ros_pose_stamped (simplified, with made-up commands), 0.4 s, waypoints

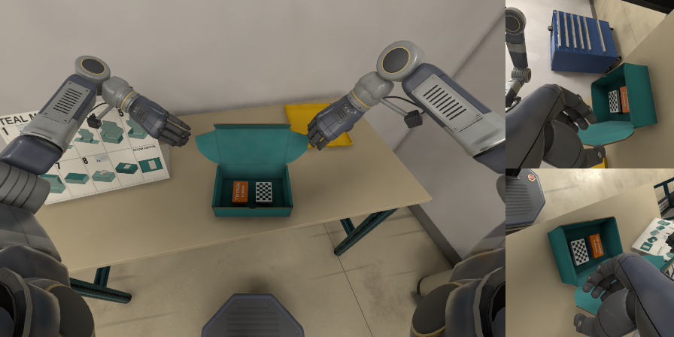R 525 -210 1084, 40 -7 -91, -46 84 -27, 30, tips 15 24 124, 21 69 125, 4 69 125, -12 70 122, -27 72 109. L 551 216 1075, 34 -53 -78, 82 58 -3, 30, tips 15 -25 124, 21 -69 125, 4 -69 125, -12 -70 121, -28 -71 109. Base. Head 0 52. Camera 109 0 1490, 61 0 -79, 0 -100 0
right_pose: {position: {x: 0.5248, y: -0.2099, z: 1.0840}, orientation: {x: -0.264, y: 0.942, z: -0.090, w: 0.187}}
right_gripper: {position: 0.0299}
right_thumb: {thumb_x: 0.0154, thumb_y: 0.0244, thumb_z: 0.1243}
right_index: {index_x: 0.0212, index_y: 0.0694, index_z: 0.1255}
right_middle: {middle_x: 0.0040, middle_y: 0.0692, middle_z: 0.1251}
right_ring: {ring_x: -0.0122, ring_y: 0.0698, ring_z: 0.1216}
right_little: {little_x: -0.0272, little_y: 0.0716, little_z: 0.1094}
left_pose: {position: {x: 0.5507, y: 0.2164, z: 1.0753}, orientation: {x: 0.430, y: 0.840, z: -0.166, w: 0.287}}
left_gripper: {position: 0.0298}
left_thumb: {thumb_x: 0.0149, thumb_y: -0.0245, thumb_z: 0.1244}
left_index: {index_x: 0.0208, index_y: -0.0694, index_z: 0.1253}
left_middle: {middle_x: 0.0038, middle_y: -0.0691, middle_z: 0.1251}
left_ring: {ring_x: -0.0125, ring_y: -0.0697, ring_z: 0.1214}
left_little: {little_x: -0.0277, little_y: -0.0714, little_z: 0.1094}
base: {forward: 0.0000, left: 0.0000, turn_left: 0.000}
head: {pan: 0.000, tilt: 0.907}

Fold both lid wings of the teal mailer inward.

right_pose: {position: {x: 0.5482, y: -0.2118, z: 1.0787}, orientation: {x: -0.416, y: 0.855, z: 0.135, w: 0.279}}
right_gripper: {position: 0.0295}
right_thumb: {thumb_x: 0.0149, thumb_y: 0.0243, thumb_z: 0.1250}
right_index: {index_x: 0.0211, index_y: 0.0688, index_z: 0.1255}
right_middle: {middle_x: 0.0041, middle_y: 0.0697, middle_z: 0.1249}
right_ring: {ring_x: -0.0123, ring_y: 0.0705, ring_z: 0.1213}
right_little: {little_x: -0.0279, little_y: 0.0717, little_z: 0.1094}
left_pose: {position: {x: 0.5515, y: 0.2170, z: 1.0757}, orientation: {x: 0.430, y: 0.840, z: -0.166, w: 0.287}}
left_gripper: {position: 0.0299}
left_thumb: {thumb_x: 0.0151, thumb_y: -0.0243, thumb_z: 0.1245}
left_index: {index_x: 0.0207, index_y: -0.0696, index_z: 0.1253}
left_middle: {middle_x: 0.0038, middle_y: -0.0692, middle_z: 0.1251}
left_ring: {ring_x: -0.0124, ring_y: -0.0698, ring_z: 0.1214}
left_little: {little_x: -0.0277, little_y: -0.0716, little_z: 0.1094}
base: {forward: 0.0000, left: 0.0002, turn_left: 0.000}
